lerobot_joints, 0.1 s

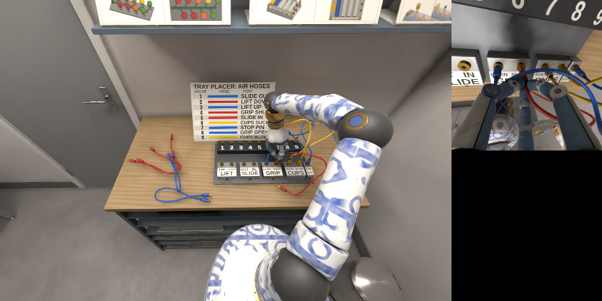R joints 37 53 55 89 -52 84 141, 516 -85 106, -25 -24 -94, -32 -90 31, 5, tips 0 -13 148, 7 5 147, -9 1 147. Torso joints 594. Base. Head 0 50. Camera 17 151 734, 64 0 -77, 0 -100 0
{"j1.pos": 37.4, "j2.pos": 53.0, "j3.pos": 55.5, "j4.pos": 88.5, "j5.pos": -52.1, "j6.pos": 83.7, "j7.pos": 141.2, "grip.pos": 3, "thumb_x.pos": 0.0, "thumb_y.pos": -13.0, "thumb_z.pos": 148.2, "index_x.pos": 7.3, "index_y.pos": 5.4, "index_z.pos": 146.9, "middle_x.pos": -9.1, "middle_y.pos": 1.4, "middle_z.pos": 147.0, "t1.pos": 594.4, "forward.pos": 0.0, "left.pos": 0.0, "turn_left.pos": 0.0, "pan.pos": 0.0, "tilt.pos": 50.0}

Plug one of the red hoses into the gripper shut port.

{"j1.pos": 37.5, "j2.pos": 53.1, "j3.pos": 55.1, "j4.pos": 89.4, "j5.pos": -52.3, "j6.pos": 83.0, "j7.pos": 141.6, "grip.pos": 0, "thumb_x.pos": 0.0, "thumb_y.pos": -12.1, "thumb_z.pos": 147.8, "index_x.pos": 1.4, "index_y.pos": 3.0, "index_z.pos": 143.9, "middle_x.pos": -1.2, "middle_y.pos": -1.2, "middle_z.pos": 143.0, "t1.pos": 594.3, "forward.pos": 0.0, "left.pos": -0.1, "turn_left.pos": 0.0, "pan.pos": 0.0, "tilt.pos": 50.0}
